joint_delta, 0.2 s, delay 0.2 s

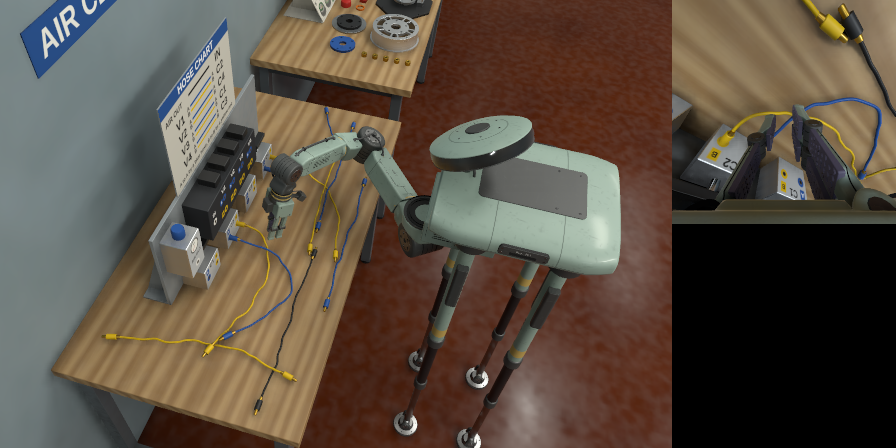R joints 53 97 -66 115 103 -97 21, 668 69 86, 15 15 -98, -70 71 0, 21. Torso joints 579. Base. Camera 216 1169 1528, 15 -63 -76, -96 -28 4

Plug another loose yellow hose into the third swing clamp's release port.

R530470521534531481336500 B500500500
